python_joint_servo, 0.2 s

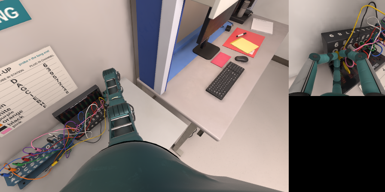R joints -7 44 45 -7 -89 -88, 594 131 947, -5 55 -84, -8 83 55, 9, tips 0 -6 146, 14 8 151, -14 8 151. Torso joints 806. Base. Camera 100 -14 1689, 55 -11 -83, -20 -98 0
arm.servo_j([-0.122, 0.769, 0.779, -0.116, -1.552, -1.538])
arm.gripper.move(0.009)
arm.move_thumb(0.000, -0.006, 0.146)
arm.move_index(0.014, 0.008, 0.151)
arm.move_middle(-0.014, 0.008, 0.151)
torso.move(0.806)
base.move(0.000, 0.000, 0.000)

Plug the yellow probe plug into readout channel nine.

arm.servo_j([-0.171, 0.777, 0.789, -0.214, -1.586, -1.492])
arm.gripper.move(0.015)
arm.move_thumb(0.000, -0.009, 0.147)
arm.move_index(0.016, 0.010, 0.151)
arm.move_middle(-0.017, 0.010, 0.151)
